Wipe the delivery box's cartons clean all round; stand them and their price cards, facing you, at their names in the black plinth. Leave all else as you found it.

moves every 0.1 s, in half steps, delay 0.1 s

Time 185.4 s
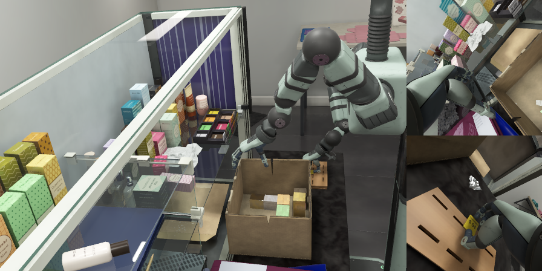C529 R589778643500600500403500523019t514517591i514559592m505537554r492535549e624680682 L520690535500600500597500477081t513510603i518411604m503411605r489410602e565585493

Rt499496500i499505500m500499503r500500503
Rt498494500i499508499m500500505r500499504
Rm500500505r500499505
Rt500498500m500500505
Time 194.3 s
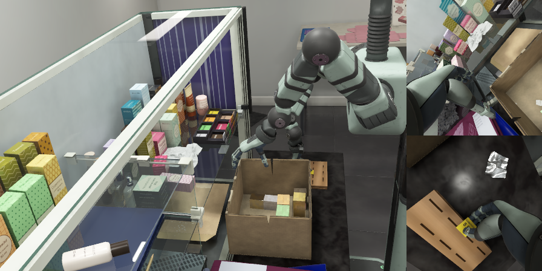C529 R587776643570569485432572515014t513526605i517553605m504553605r490553603e599670678 L520690535500600500597500477081t513510603i518411604m503411605r489410602e565585493

Rt500505500i500495500m500495500r500494500
Rt500505500i500495500m500495500r500494500
Rt500500499m500495500r500494499
R502496500t500500499i500500499m500494499
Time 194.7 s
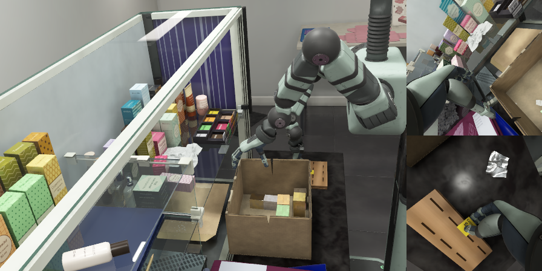C529 R588776643570569484432572515005t513530605i517548606m504547606r489545603e599670678 L520690535500600500597500477081t513510603i518411604m503411605r489410602e565585493

R504494498t500507498i500497499m500499499r500497500
R504492498t501513497i500495498r500498500
R504492500t501513497m500500499
R504494500t501509497i500495498m500498498
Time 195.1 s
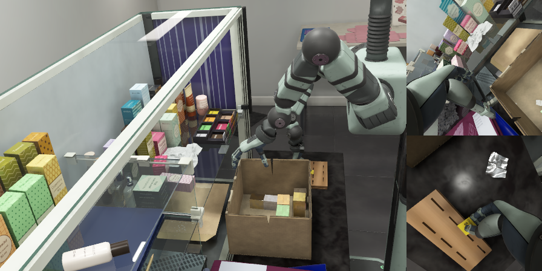C529 R588775643570569484432572515000t513533604i518546605m504547605r489541602e600669679 L520690535500600500597500477081t513510603i518411604m503411605r489410602e565585493

R504494500m500496498
R506492498
R506492498m500497499
R504494498
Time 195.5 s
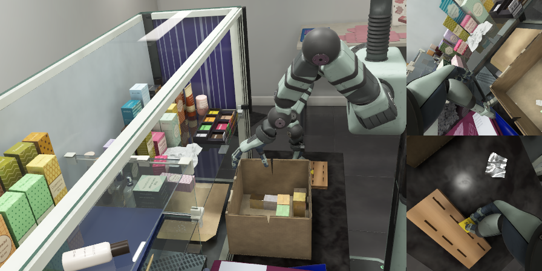C529 R589773643570569484432572515000t513534604i518546605m504546605r489541602e600669679 L520690535500600500597500477081t513510603i518411604m503411605r489410602e565585493

R504496500
R504496500
R504496498
hold
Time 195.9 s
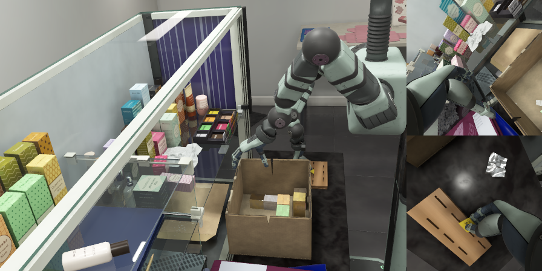C529 R589773643570569484432572515000t513534604i518545605m504546605r489541602e601668680 L520690535500600500597500477081t513510603i518411604m503411605r489410602e565585493

hold
hold
R502494500
R500488500
R496478498500500502500
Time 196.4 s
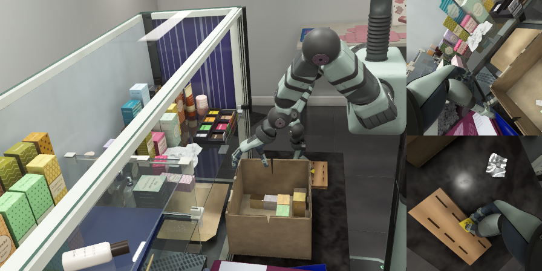C529 R589772643570569485432572515000t513534604i518545605m504546605r489541602e601667680 L520690535500600500597500477081t513510603i518411604m503411605r489410602e565585493

R492466497500500506500
R482454495503500514500
R468444494506500522500
R456434495506502530500e522468520
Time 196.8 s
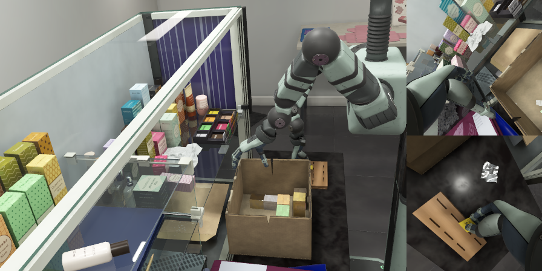C529 R585764643565575486427566516000t513534604i518545605m504546605r489541602e603661683 L520690535500600500597500477081t513510603i518411604m503411605r489410602e565585493

R447430494507502536500e526470520
R443428492509500539500e519472515
R441428492509500539500
R441428492509500539500
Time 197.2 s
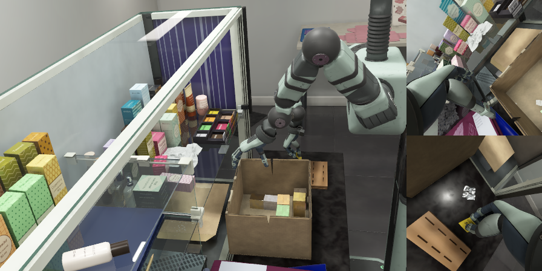C529 R572749642541591491412542520000t513534604i518545605m504546605r489541602e608655687 L520690535500600500597500477081t513510603i518411604m503411605r489410602e565585493

R439428492509500539500
R443428492509500537500t501507498i499494498
R445428492508500533500
R447424492510500527500
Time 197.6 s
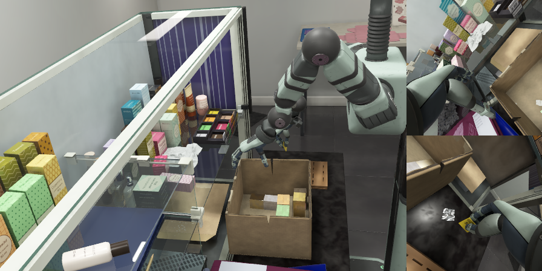C529 R558733641513599497403513522000t513533604i517545605m504546605r489541602e608650688 L520690535500600500597500477081t513510603i518411604m503411605r489410602e565585493

R451422490511498519500e457474485
R453418489513498511500
R457416489512500503500e429434465
R459412491514500499500e437408458
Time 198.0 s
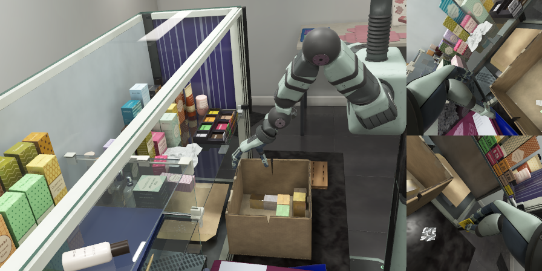C529 R547715639500600506402499522000t513533605i517544605m504546605r489541602e597640683 L520690535500600500597500477081t513510603i518411604m503411605r489410602e565585493

R461412493514500499500e450392453
R463412491514500499500e464390448
R461412493514500499500e480394447
R458422501512500499500e495410454
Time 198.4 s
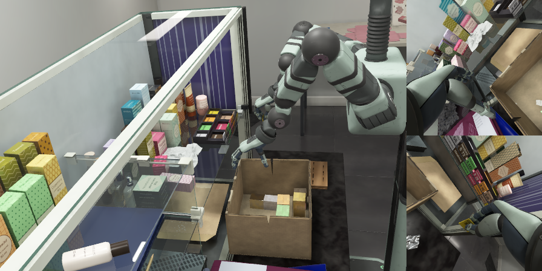C529 R538696638501599516402498521000t513533605i517544605m504545605r489541602e589616673 L520690535500600500597500477081t513510603i518411604m503411605r489410602e565585493

R455436509510500499500e503430464
R448454524508498499500e504458478
R441472538e504488496
R438488551502500502500e499512508
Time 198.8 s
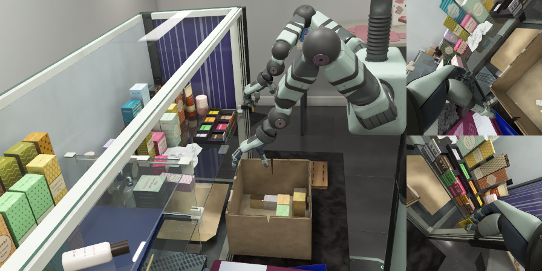C529 R526684642502597523402497521000t513533605i517544605m504546605r489541602e590606668 L520690534500600500597501477081t513510603i518411604m503411605r489410602e565585493

R438502555
R451514546
R466520533
R481524517
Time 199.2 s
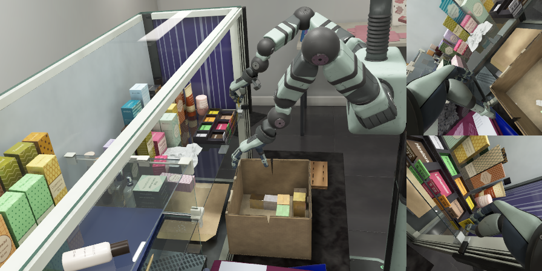C529 R514685653502597523402497521000t513533605i517544605m504546605r489541602e588610669 L520690535500600500597500477081t513510603i518411604m503411605r489410602e565585493

R492526507
R500520502
R502512500
hold
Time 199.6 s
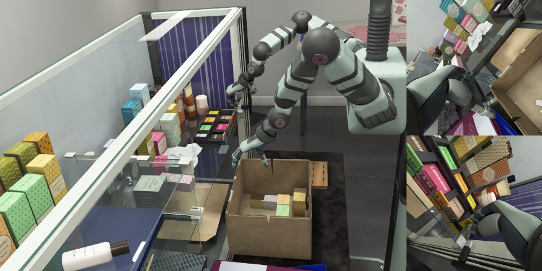C529 R512690655501597523402496521000t513533605i517544605m504546605r489541602e587613670 L520690534500600500597500477081t513510603i518411604m503411605r489410602e565585493

R502500498
hold
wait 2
R502500500500502498500
R502502500498504496500
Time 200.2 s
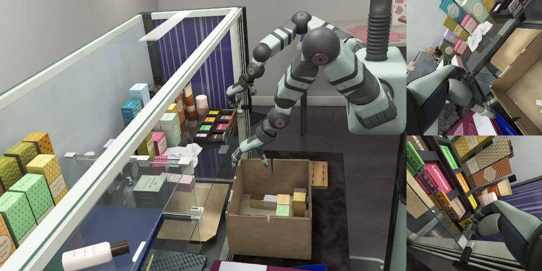C529 R511691654501597523402496521000t513533605i517544605m504546605r489541602e586613669 L520690535500600500597500477081t513510603i518411604m503411605r489410602e565585493

R502506500498506494500m500499500
R502506500497506492500
R502506500498504494500
R502506500500502496500
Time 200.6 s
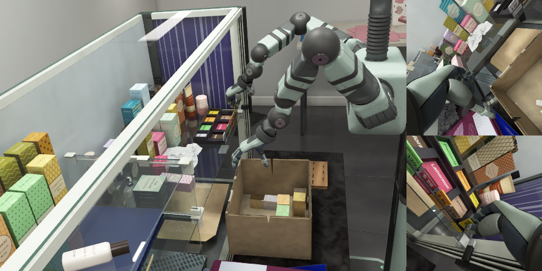C529 R511692654507597521403502525000t512533605i517544605m504546605r489541602e584613668 L520690535500600500597500477081t513510603i518411604m503411605r489410602e565585493

R502506500
R502506500
R502506500
R502498500
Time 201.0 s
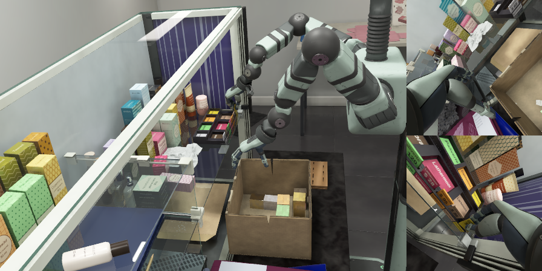C529 R511694655508597521403503526000t512533604i517544605m504546605r489541602e584614667 L520690535500600500597500477081t513510603i518411604m503411605r489410602e565585493

hold
hold
hold
hold
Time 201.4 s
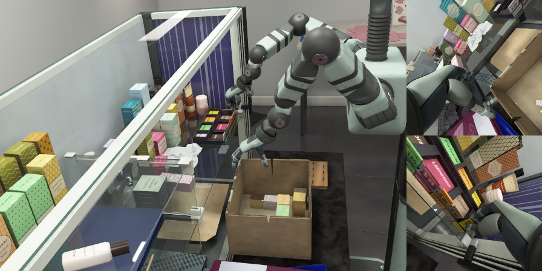C529 R511694655509597521403503526000t512533604i517544605m504546605r489541602e584614667 L520690535500600500597500477081t513510603i518411604m503411605r489410602e565585493

hold
hold
hold
R502500500
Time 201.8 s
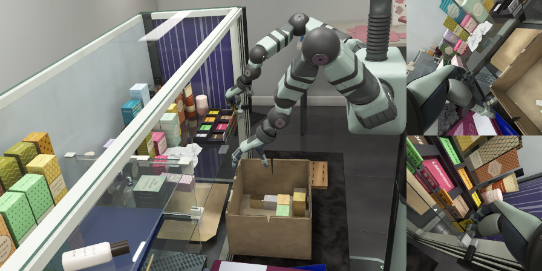C529 R511693655508597521403503526000t512533604i517544605m504546605r489541602e584614667 L520690535500600500597500477081t513510603i518411604m503411605r489410602e565585493

R500500500
R500500500
R500502500
R500502500
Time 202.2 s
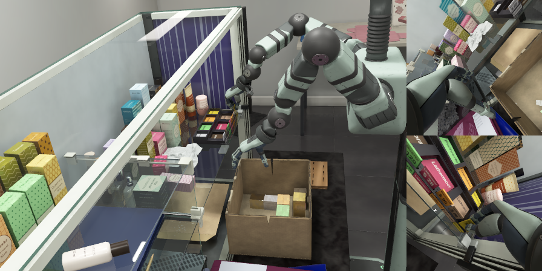C529 R511694655508597521403503526000t512533604i517544605m504546605r489541602e583614667 L520690535500600500597501477081t513510603i518411604m503411605r489410602e565585493

R500500500
R500500498
R498500498m500497498
hold
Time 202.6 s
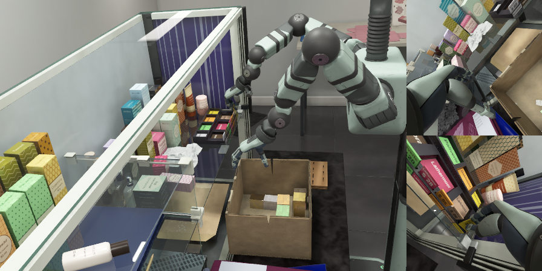C529 R510694655509597521403503526000t512533604i517544605m504547606r489541602e583614667 L520690535500600500597500477081t513510603i518411604m503411605r489410602e565585493

R500500500
R500500500
R500500500
R500500500
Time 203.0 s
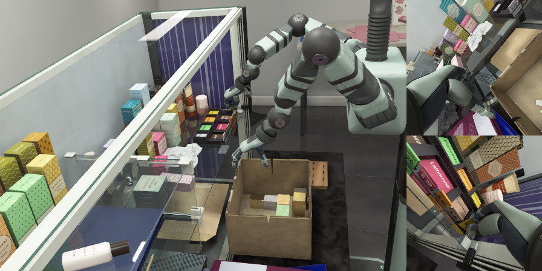C529 R510694655509597521403503525000t512533604i517544605m503547605r489541602e583614666 L520690535500600500597500477081t513510603i518411604m503411605r489410602e565585493

hold
hold
hold
R502498500500500502500
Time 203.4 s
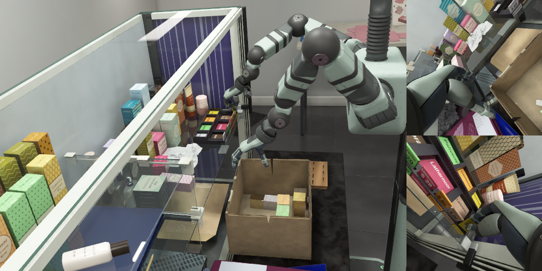C529 R510694655509597521403503526000t512533604i517544605m503546605r489541602e583614666 L520690534500600500597500477081t513510603i518411604m503411605r489410602e565585493

R502498500500500504500
R504498498500500506500
R506500496501498508500
R508500495501498510500
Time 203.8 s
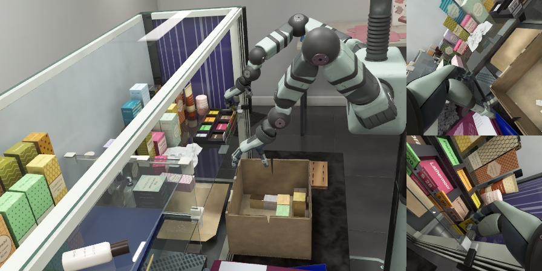C529 R510694654504598522403499525000t512533604i517544605m503546605r489541602e584614667 L520690535500600500597500477081t513510603i518411604m503411605r489410602e565585493

R508502495499498512500
R508502497499498512500
R508502497499498508500
R506500498498498506500
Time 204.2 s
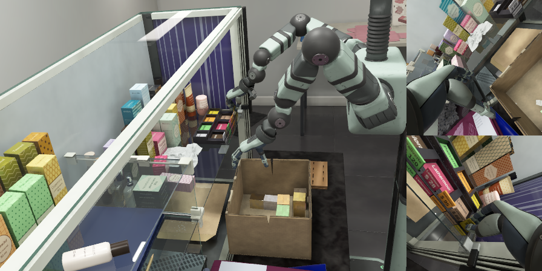C529 R511695654496598521403491524000t512533604i517544605m503546605r489541602e586615670 L520690535500600500597500477081t513510603i518411604m503411605r489410602e565585493

hold
hold
hold
R502500500494500500500
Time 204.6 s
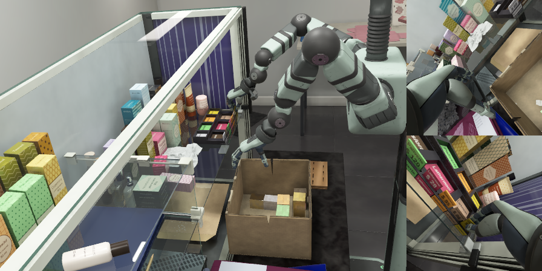C529 R511695654495598521403490523000t512533604i517544605m503546605r489541602e587615671 L520690535500600500597500477081t513510603i518411604m503411605r489410602e565585493

R502500502490500501500
R504502504484500503500
R504504506480500503500
R504506506484500503500
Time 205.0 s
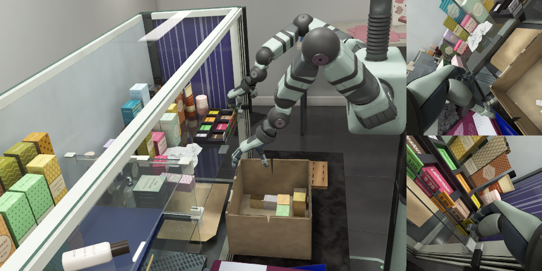C529 R511696654493599510403491524000t512533604i517544605m503546605r489541602e591618675 L520690535500600500597500477081t513510603i518411604m503411605r489410602e565585493

R504506504490500503500
R504506500
R502504498
R502502498
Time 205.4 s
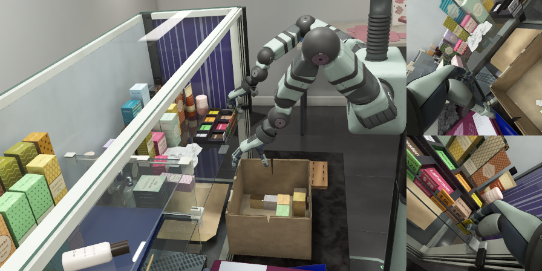C529 R511697655492600505403491525000t512533604i517544605m503546605r489541602e593619677 L520690535500600500597500477081t513510603i518411604m503411605r489410602e565585493

hold
hold
Rt502505499i500497499m500499500 Lt500498501i500502501m500503500r500503500
Rt500501500i500499500m500499500 Lt500494501i500506501m500506500r500506500
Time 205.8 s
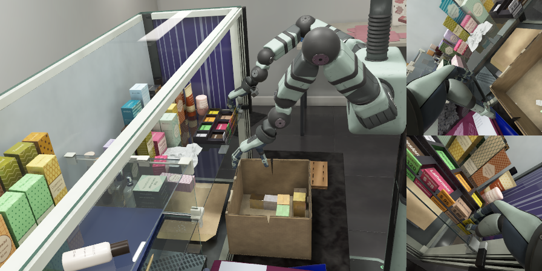C529 R511697655492600505403491525000t512533605i517545605m503546605r489541602e593619677 L520690535500600500597500477081t513510603i518411604m503411605r489411602e565585493

Rt500499500i500501500m500501500r500501500 Lt500491501i500509501m500509500r500509500
Li500510500m500510500r500510500
R502500500t500499500i500501500m500502500r500502500 Lt500495500i500504500m500505500r500505500
Rt500499500i500501500r500502500 Lt500495500i500504500m500505500r500505500
